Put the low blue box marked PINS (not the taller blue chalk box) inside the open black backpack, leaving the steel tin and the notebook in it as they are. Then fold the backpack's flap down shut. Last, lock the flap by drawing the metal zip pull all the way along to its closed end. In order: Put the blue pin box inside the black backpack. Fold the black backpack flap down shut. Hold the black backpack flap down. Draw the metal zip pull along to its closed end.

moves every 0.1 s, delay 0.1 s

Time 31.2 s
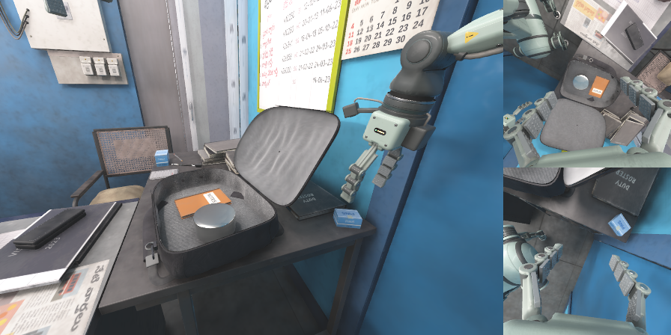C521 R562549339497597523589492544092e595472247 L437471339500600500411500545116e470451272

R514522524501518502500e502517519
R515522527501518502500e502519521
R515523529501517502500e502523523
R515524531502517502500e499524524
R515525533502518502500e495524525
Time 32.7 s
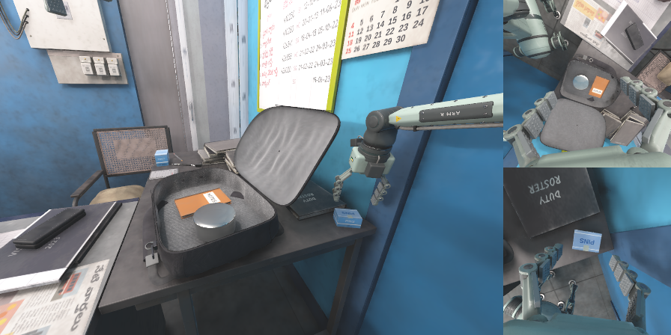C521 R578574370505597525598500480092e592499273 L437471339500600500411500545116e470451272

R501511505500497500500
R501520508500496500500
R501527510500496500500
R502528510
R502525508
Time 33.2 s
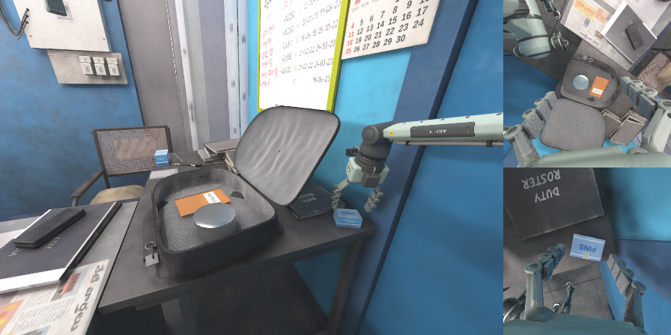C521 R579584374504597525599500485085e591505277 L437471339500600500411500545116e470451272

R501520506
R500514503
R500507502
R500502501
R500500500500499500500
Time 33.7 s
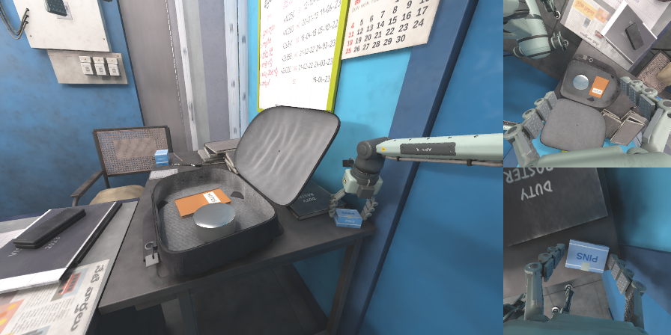C521 R579592377504597525599500485085e590512280 L437471339500600500411500545116e470451272

hold
R500500500500500500460
R500500500500500500460
R500500500500500500460
hold
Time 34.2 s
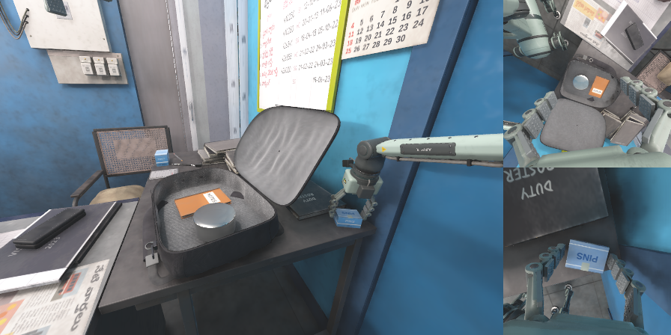C521 R579592377504597525599500486081e590512280 L437471339500600500411500545116e470451272

R500500500500500500460
R500500500500500500490
R500500500500500500490
R500500500500500500490
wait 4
R500490500
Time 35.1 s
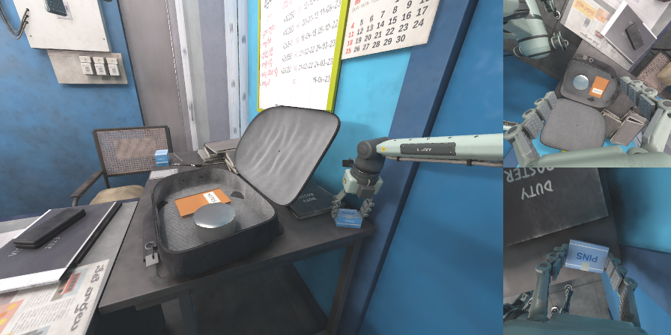C521 R579592377504597525599500486069e590512280 L437471339500600500411500545116e470451272

R499480499
R494471491500496500500
R487468482500492500500
R479473473500488500500
R473483466499484500500
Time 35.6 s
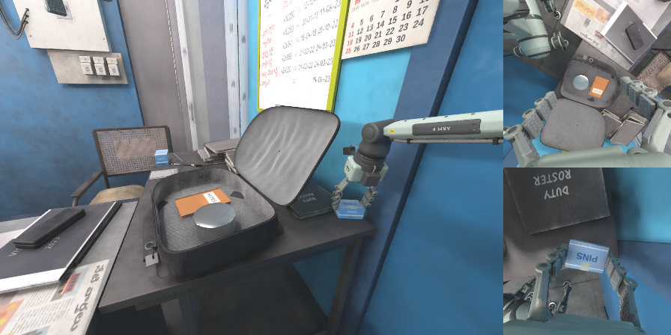C521 R575579371502596526600500494069e593504275 L437471339500600500411500545116e470451272

R471488463499482500500
R470488462499482501500
R470487462499482501500
R470486462499483500500
R470486462499483500500
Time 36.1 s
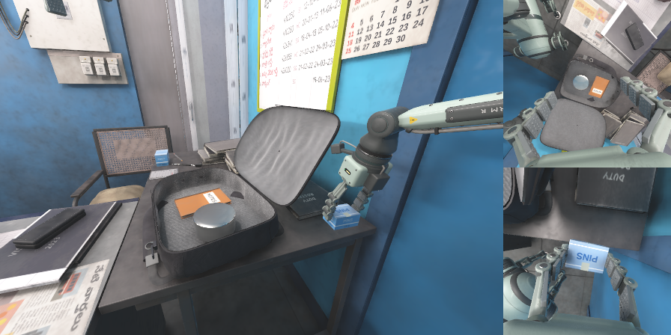C521 R558572350493596525596499528069e601493263 L437471339500600500411500545116e470451272

R470487463499482501500
R470488465499482501500
R471488468499482500500e502492490
R471489474499482500500e498494496
R470490482499482501500e497499503
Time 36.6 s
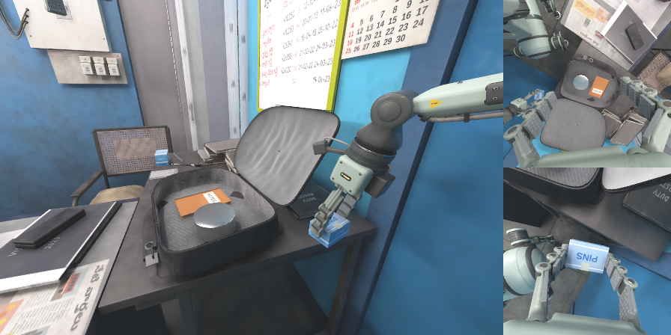C521 R542564332486597522581499558069e604487255 L437471339500600500411500545116e470451272

R471493492499482501500
R471495501499483500500
R471496511500483500500
R471497519500482501500
R472499527500483501500
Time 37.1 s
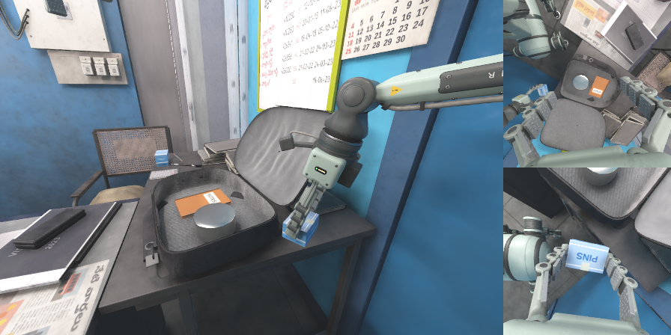C521 R526561332479597514557500582069e599489262 L437471339500600500411500545116e470451272

R473501534501483500500
R474501537501483500500
R475501537501483500500
R475501537501483500500
R474500538502483500500
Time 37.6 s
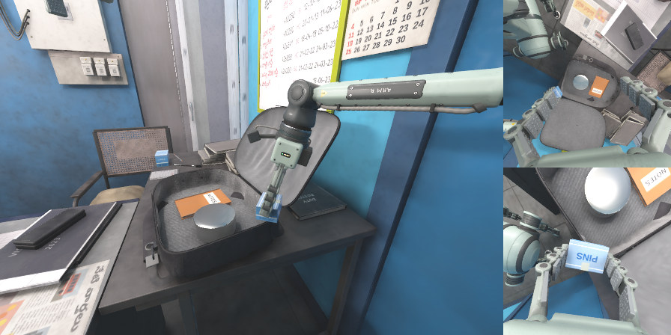C521 R511562351475597505526501596069e582500279 L437471339500600500411500545116e470451272

R476500536502485500500
R479501531501487500500
R486505519501491500500
R493509509
R499506504
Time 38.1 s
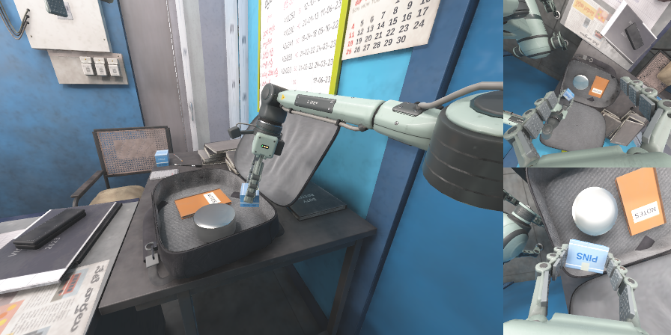C521 R500563366474597499502501600069e555512290 L437471339500600500411500545116e471451271

R500501501501500500500
hold
hold
R500508501
R500516501
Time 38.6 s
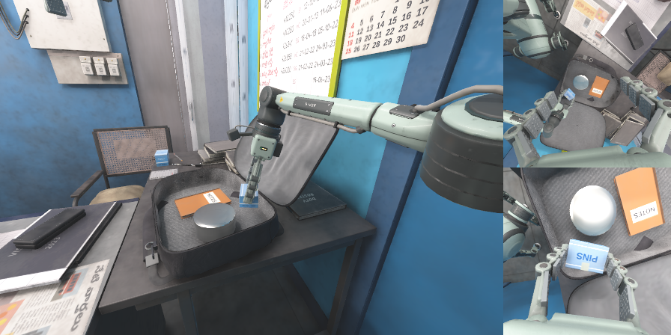C521 R500565366474597501502500600069e554513290 L437471339500600500411500545116e470451272

R499524501
R499529500
R499531499
R500530500
R501526501e501510502
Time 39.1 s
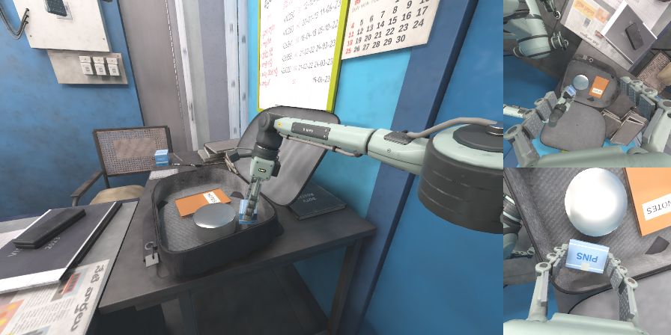C521 R499580366474597501502500600069e556519291 L437471339500600500411500545116e470451272

R500521500e500507501
R500515500
R500510500
hold
hold
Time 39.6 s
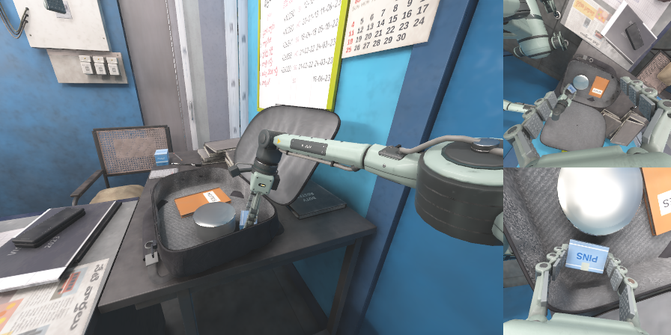C521 R500588367474597501502500600069e557523292 L437470339500600500411500545116e470451272

hold
R500500500500500500514
R500500500500500500513
hold
hold
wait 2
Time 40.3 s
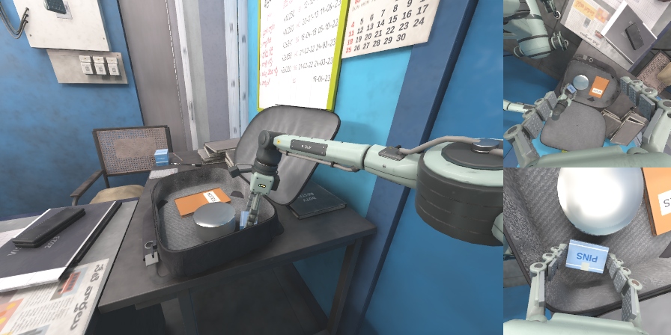C521 R500588367474597501502500600082e557523292 L437471339500600500411500545116e470451272

hold
hold
R500491500
R500479500
R501466500
R502457499
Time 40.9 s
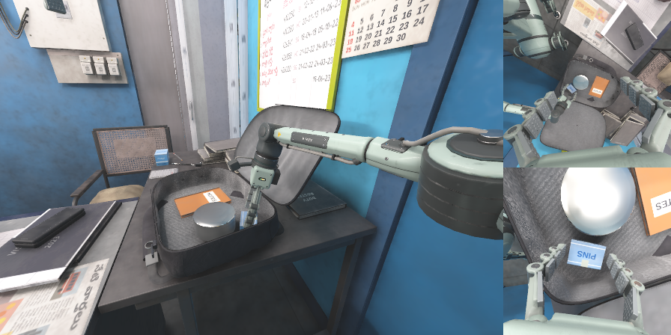C521 R500582367474597501502500600082e556521292 L437471339500600500411500545116e470451272

R506456496502503501500
R512460494503507503500
R518471492505510506500
R521482489507513507500
R522488488507514507500
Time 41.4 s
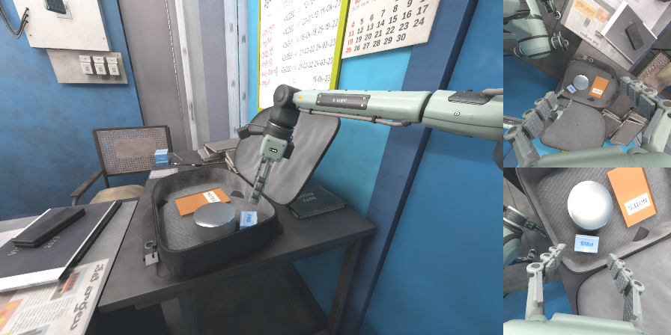C521 R506562364470595511515493599082e568508287 L437471339500600500411500545116e470451272

R522488488506514508500
R523488487506514508500e543483473
R524489487507514507500
R524488487507514507500
R524488487507514507500
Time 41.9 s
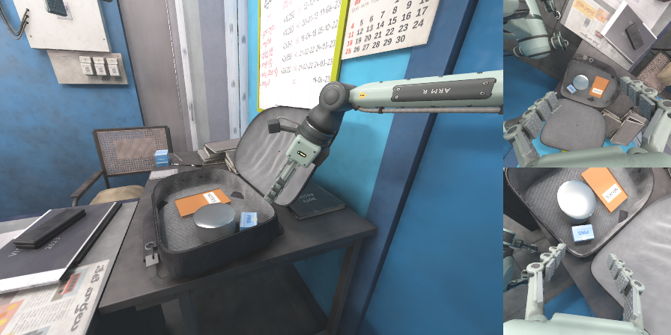C521 R519556356463586534543483589082e594499272 L437471339500600500411500545116e470451272

R524488488506514507500
R524487489506514507500
R527485493507514507500
R530483498507513507500
R533480505507514507500
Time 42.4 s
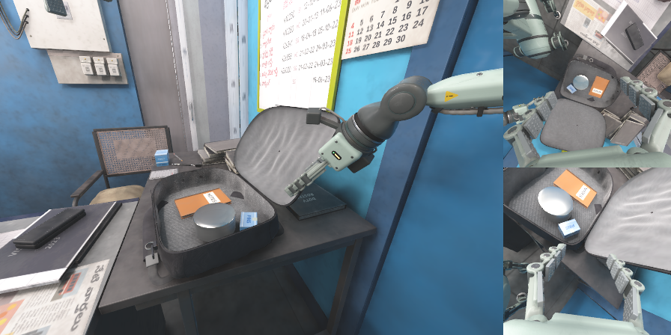C521 R533548351464575556568480570082e609492254 L437471339500600500411500545116e470451272

R535478512507514506500
R538477519506513506500e507495484
R538476523506512506500
R536477523505511505500
R532479521505510504500
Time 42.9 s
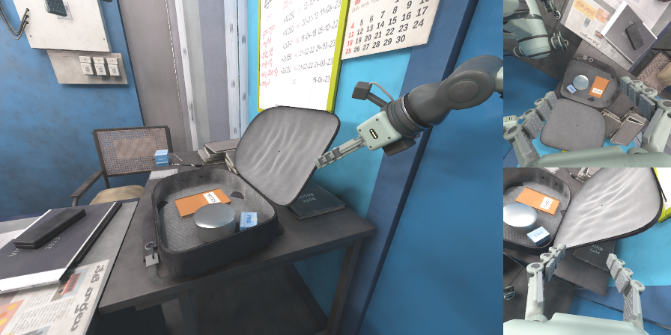C521 R553535360472563573586482549082e615489243 L437471339500600500411500545116e470451272

R523484516504508503500
R515490510503505502500
R507495504
R502499501
hold
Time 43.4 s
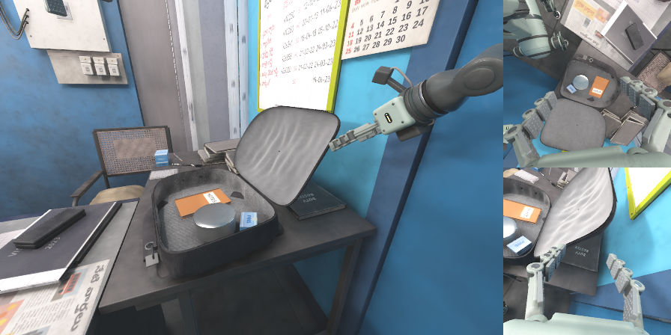C521 R563529366476558578591484539082e616490242 L437471339500600500411500545116e470451272

hold
R495502509500500500506
R490504519
R484504522500499499500
R478500518501498497500
